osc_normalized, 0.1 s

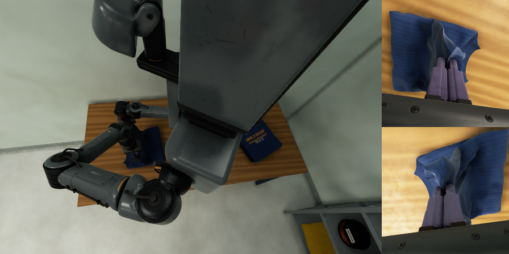R 476 -87 215, 0 0 -100, -79 -61 0, 5. L 355 49 214, 0 0 -100, 79 62 0, 5. Base. Camera -10 259 1271, 11 -43 -89, -91 -40 8

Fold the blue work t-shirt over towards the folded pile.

[-0.021, -0.013, 0.022, 0.000, 0.000, 0.000, 1.00, -0.017, -0.017, 0.018, 0.000, 0.000, 0.000, 0.86, 0.000, 0.000, 0.000]
